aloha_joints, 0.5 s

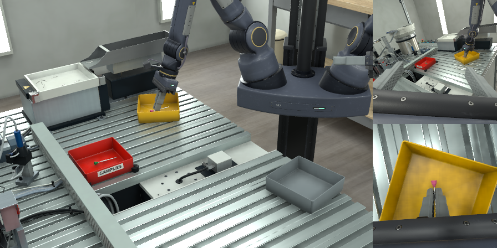R joints 43 17 -27 132 141 9 24, 217 -513 29, 24 -30 -92, -79 -62 0, 3. L joints 9 27 1 100 64 84 33, 450 75 327, -4 -100 -7, -94 6 -34, 110. Torso joints 505. Camera 1655 -39 775, -85 -22 -48, -23 97 -4
[0.163, 0.466, 0.014, 1.746, 1.115, 1.466, 0.580, 1.00, 0.746, 0.289, -0.466, 2.305, 2.464, 0.163, 0.423, 0.03, 0.505]

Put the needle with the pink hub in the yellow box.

[0.163, 0.465, 0.015, 1.747, 1.115, 1.466, 0.579, 1.00, 0.735, 0.307, -0.483, 2.305, 2.469, 0.184, 0.423, 0.00, 0.505]
